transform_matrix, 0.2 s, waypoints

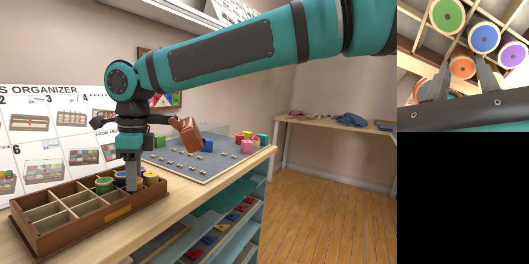R 627 -36 911, 0 0 -100, 37 -93 0, 38. Camera 365 355 1136, 27 -94 -22, -96 -28 4
matrix: 0.930 0.367 0.004 0.627 0.367 -0.930 0.000 -0.036 0.003 0.001 -1.000 0.911; gripper: 0.038

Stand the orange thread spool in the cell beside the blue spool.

matrix: 0.930 0.367 0.006 0.627 0.367 -0.930 0.001 -0.036 0.006 0.001 -1.000 0.909; gripper: 0.044
